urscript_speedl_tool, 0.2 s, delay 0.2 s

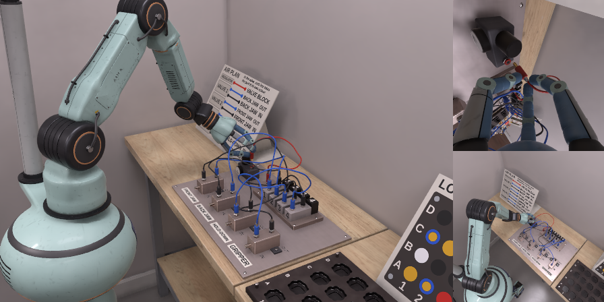R 70 642 1329, 79 61 -5, 61 -79 -3, 11, tips 0 -21 146, 9 5 148, -8 4 147. Camera 755, -1 44 90, 100 2 0

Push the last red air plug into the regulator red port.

speedl(in_tool([-0.003, -0.006, -0.001, -0.04, -0.12, -0.15]), a=5)
rq_move(240)
set_thumb([0.000, 0.000, 0.000])
set_index([0.000, 0.000, 0.000])
set_middle([0.000, 0.000, 0.000])
